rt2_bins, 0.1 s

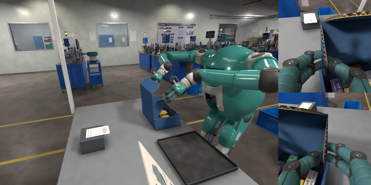R 579 -121 990, 78 24 -58, 29 -96 0, 0, tips 0 -6 145, 12 9 146, -12 8 145. L 578 119 990, 79 -20 -58, -24 -97 0, 0, tips 0 7 145, 12 -9 146, -12 -7 146. Base. Camera 903 810 1304, -26 -91 -33, -96 29 -3

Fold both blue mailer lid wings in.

0 127 130 128 127 128 121 255 128 128 128 128 128 128 128 128 128 127 126 128 128 128 136 255 128 128 128 128 128 128 128 128 128 128 128 128
